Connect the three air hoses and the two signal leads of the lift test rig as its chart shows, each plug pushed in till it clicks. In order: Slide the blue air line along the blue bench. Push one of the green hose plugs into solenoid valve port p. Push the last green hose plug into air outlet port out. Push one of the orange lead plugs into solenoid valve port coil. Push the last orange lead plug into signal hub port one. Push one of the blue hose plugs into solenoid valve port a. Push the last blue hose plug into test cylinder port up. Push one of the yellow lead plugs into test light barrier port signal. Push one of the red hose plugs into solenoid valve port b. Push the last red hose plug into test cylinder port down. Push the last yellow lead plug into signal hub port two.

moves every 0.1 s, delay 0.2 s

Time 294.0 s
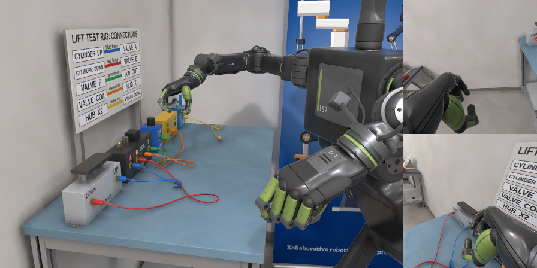C517 R479567518498581442408476470011t517528607i517566608m507543574r490540566l479539559e554537610 L529574371481597515594514530011t517472606i517434608m507456574r490460566l479461560e636535354

R497482485481501499500
R496480487480503499500
R494479490478504500500
R491478494477505500500
R488478499477507499500
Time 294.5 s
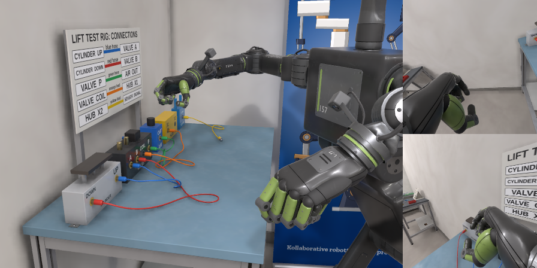C517 R477556510496556417407468483011t517528607i517566608m507543574r490540566l479539559e553537609 L529574371481597515594514530011t517472606i517434608m507456574r490460566l479461560e636535354

R485478503477509499500
R483479508477511498500
R480482515476513498500
R477485522477516498500
R476489527477518497500
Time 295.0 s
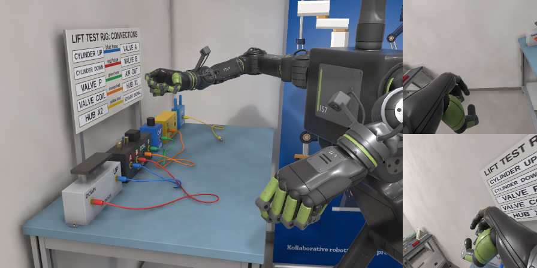C517 R469545511483521404406469510011t517528607i517566608m507543574r490540566l479539559e552538608 L529574371481597515594514530011t517472606i517434608m507456574r490460566l479461560e636535354

R475493534478521497500
R475500541479524496500
R477506546481526495500
R480513551482528494500
R484520557484530494500
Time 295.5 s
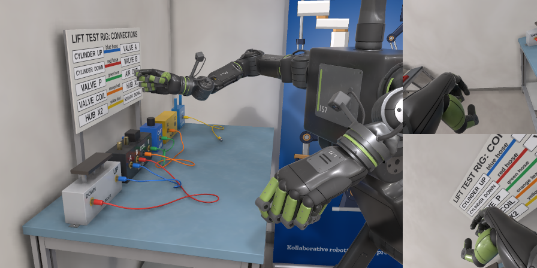C517 R453541532444483419419489558011t517528607i517566608m507543574r490540566l479539559e550539608 L529574371481597515594514530011t517472606i517434608m507456574r490460566l479461560e636535354

R489527562486532493500
R496532567487535491500
R504537572488538490500
R512539579488542489500
R520539588486546489500e497508498 Le500499500
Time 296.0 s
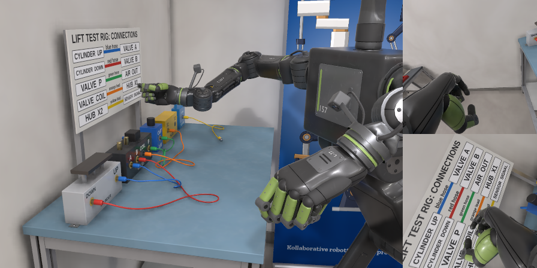C517 R446554564409478465462515591011t517528607i517566608m507543574r490540566l479539559e548540607 L529574371481597515594514530011t517472606i517434608m507456574r490460566l479461560e636535354

R523530586484544493500e499508498
R521521576483538498500e500506499
R516510564482532504500e500505499
R515506555483528507500e500505499
R517505551483526508500e502504500
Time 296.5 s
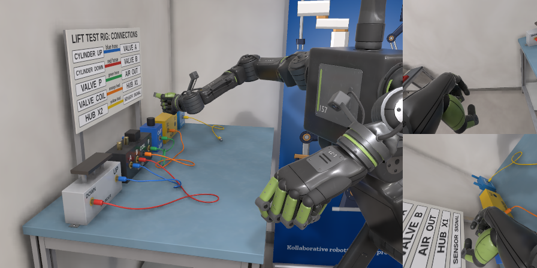C517 R456571610409491541534542584011t517528607i517566608m507543574r490540566l479539559e548543606 L529574371481597515594514530011t517472606i517434608m507456574r490460566l479461560e636535354

R521506548483526509500e504503501
R525507546483527510500e504503501
R527508542484526510500e503503501
R529509538484526510500e503503501
R531510533484527510500e503502501
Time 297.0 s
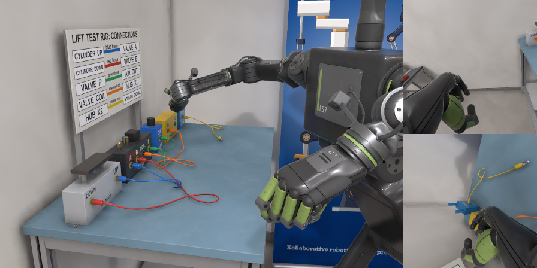C517 R469576638441498581556570543011t517528607i517566608m507543574r490540566l479539559e549545607 L529573371481597515594514530011t517472606i517434608m507456574r490460566l479461560e636535354

R533511529484527510500e502503501
R533511525484527511500e505501502
R533511520484527511500e505500502
R532510516485527511500e503500502
R532511513485527510500e504503501
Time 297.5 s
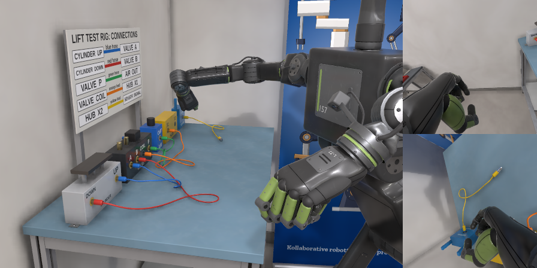C517 R487583655486518597550586492011t517528607i517566608m507543574r490540566l479539559e551546608 L529574371481597515594514530011t517472606i517434608m507456574r490460566l479461560e636535354

R530510510485526510500e505503501
R529509506485526510500e505499502
R526509503485526510500e504498502
R524506501486525510500e505499502
R522505498487524510500e506499503
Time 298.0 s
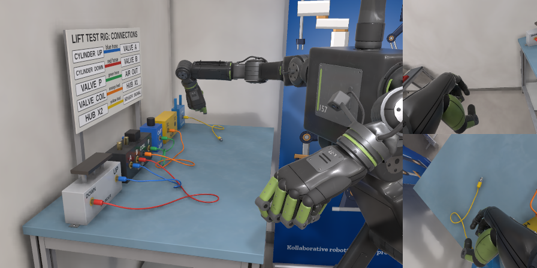C517 R505590660526545585518585450011t517528607i517566608m507543574r490540566l479539559e553547609 L529574371481597515594514530011t517472606i517434608m507456574r490460566l479461560e636534354

R520504497487523509500e507499502
R516502496487522509500e504499502
R514500495487522509500e504499502
R512499495487521509500e504498502
R511498495487520508500e504497501
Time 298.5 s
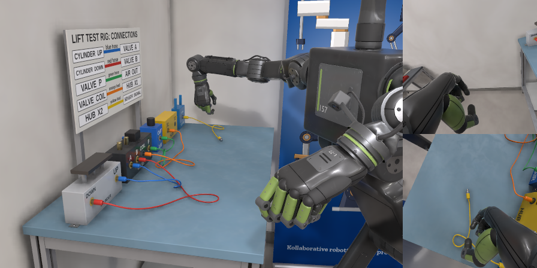C517 R516594657548572550472566430011t517528607i517566608m507543574r490540566l479539559e557546610 L529574371481597515594514530011t517472606i517434608m507456574r490460566l479461560e636535354

R509496494488519508500e504496503
R507495494488518508500e505496502
R506494495488517507500e503497500
R504492495489516507500e503498501
R503492495490515507500e505498502
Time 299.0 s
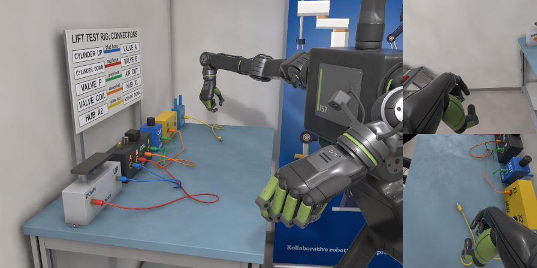C517 R521593653547587514439543433011t517528607i517566608m507543574r490540566l479539559e559544611 L529573371481597515594514530011t517472606i517434608m507456574r490460566l479461560e636535354

R503492496490514506500e504497500
R503491497490513506500e503497500
R502490497491512506500e504497502
R501490497492511506500
R501491498492509505500
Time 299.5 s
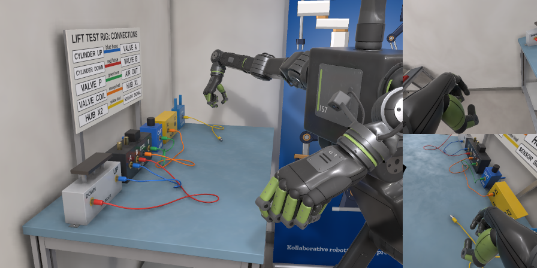C517 R521589651535593486419523445011t517528607i517566608m507543574r490540566l479539559e561543611 L529573371481597515594514530011t517472606i517434608m507456574r490460566l479461560e636535354

R501492498492508505500
R500492498494508505500
R501492499494507504500
R501492499495506503500
R500493498496505503500
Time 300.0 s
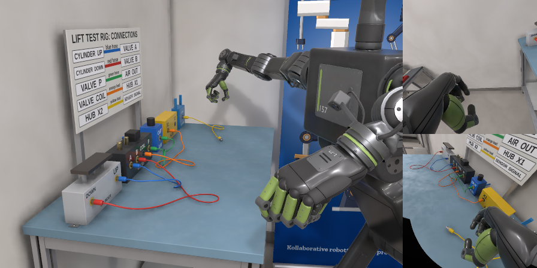C517 R521586650524593471411509456011t517528607i517566608m507543574r490540566l479539559e562543612 L529573371481597515594514530011t517472606i517434608m507456574r490460566l479461560e636535354

R501495499496504503500
R500495499497503502500e500494501
R500495499498503501500
R501496499498502501500
hold
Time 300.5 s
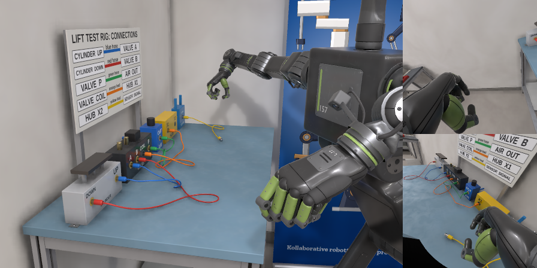C517 R521583649517591462407502463011t517528607i517566608m507543574r490540566l479539559e563541612 L529573371481597515594514530011t517472606i517434608m507456574r490460566l479461560e636535354

hold
hold
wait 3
R500498498
hold
hold
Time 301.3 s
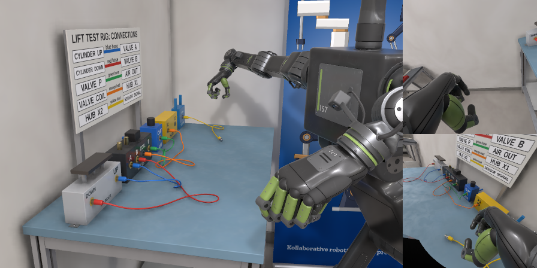C517 R521583649515591460407500464011t517528607i517566608m507543574r490540566l479539559e562541612 L529573371481597515594514530011t517472606i517434608m507456574r490460566l479461560e636535354

hold
R498506496t500502499i500498499
R497516493t501504498i501495498m500500498r500500498l500500498
R496528490t500501499i500498499m499500500r500500499l501500500
R494535488t500503499i500497499m500500498r500500498l500500499
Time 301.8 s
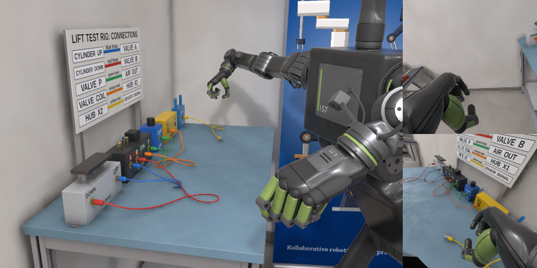C517 R520584648516591461407500464010t517529606i517565608m507543574r490540566l479539559e566545612 L529573371481597515594514530011t517472606i517434608m507456574r490460566l479461560e636535354

R494540486t500498501i500502501m500500501r500500501l500500501
R495541485m500500501
R498539485t500498501
R500535486
R502528488
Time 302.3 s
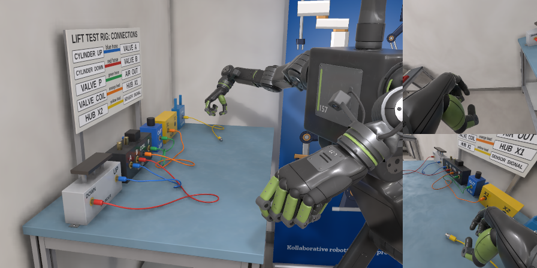C517 R518603642516590460407501464008t518530606i518564607m506543573r490540565l478539559e571556611 L529573371481597515594514530011t517472606i517434608m507456574r490460566l479461560e636535354

R503520491e511511497
R502510495
hold
R500499499
hold
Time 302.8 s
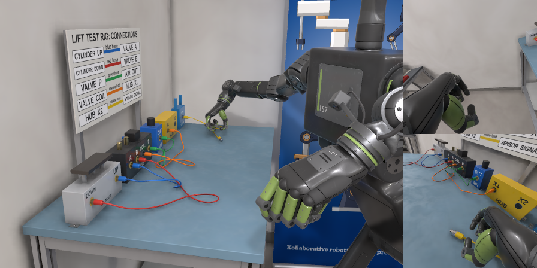C517 R518616637516591460407500464009t518529606i518565608m506543574r490540566l478539559e576564609 L529573371481597515594514530011t517472606i517434608m507456574r490460566l479461560e636535354

R501500499500501500500
R502504495500503500500
R504509490500506500500
R505512487500507500500
R505514487500507500500
R503515491
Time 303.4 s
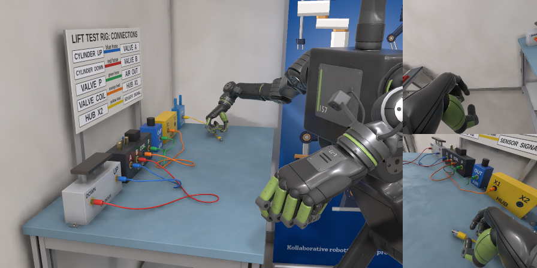C517 R519619635514591460405500468009t518529606i518565608m506543574r490540566l478539559e581567608 L529573371481597515594514530011t517472606i517434608m507456574r490460566l479461560e636535354

R502514495
R500508498
hold
R500503499i499500501
hold
